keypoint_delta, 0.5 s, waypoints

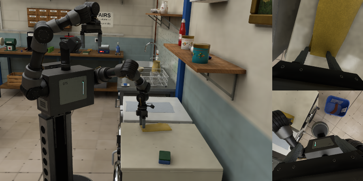R -255 195 1527, 0 100 0, -67 0 -74, 110. L 80 787 1723, 4 99 -13, 25 -14 -96, 59. Camera 806, 1 29 96, 100 -4 0

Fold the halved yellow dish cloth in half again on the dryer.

R500500500 L496457499501499496499501505
